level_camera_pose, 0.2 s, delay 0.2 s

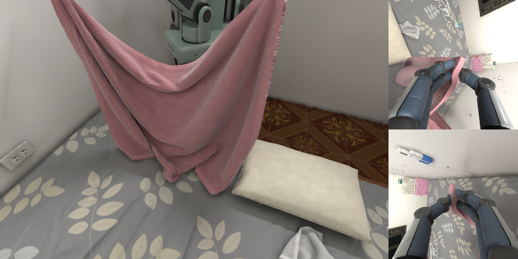R -418 141 730, -59 60 -54, 9 71 69, 0, tips 0 -6 147, 12 10 147, -12 10 148. L 209 100 557, -14 51 -85, -49 -78 -38, 0, tips 0 10 147, 12 -5 147, -12 -4 146. Camera 775, 1 73 69, 100 -1 0
R395535432441560446509571569000t500500500i500500500m500500500 L552525389486551415451422462000t500500500i500500500m500500500

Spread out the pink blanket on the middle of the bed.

R386510438428537441498584555000t500531480i500477488m500476488 L560494387487524404455412484000t500468480i500525486m500522488
